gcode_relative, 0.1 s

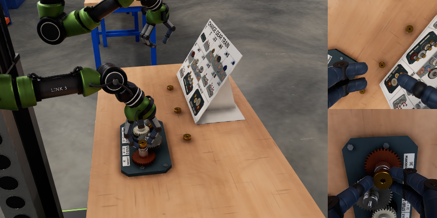R 332 -160 86, 1 0 -100, -100 -7 -1, 22, tips 0 -21 145, 12 19 147, -12 18 147. L 418 202 252, 0 0 -100, 85 52 0, 38, tips 0 28 130, 12 -27 130, -12 -27 131. Base. Camera 327 -951 698, 8 84 -53, 99 -10 -2

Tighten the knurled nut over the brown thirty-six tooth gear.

T1 G91 G1 X-0.6 Y-0.4 Z-0.3 A0.0 B0.0 C-4.3 S18.6
T1 M100 (thumb) 0.0 3.9 -0.8
T2 G91 G1 X0.0 Y0.0 Z0.0 A0.0 B0.0 C0.0 S37.3
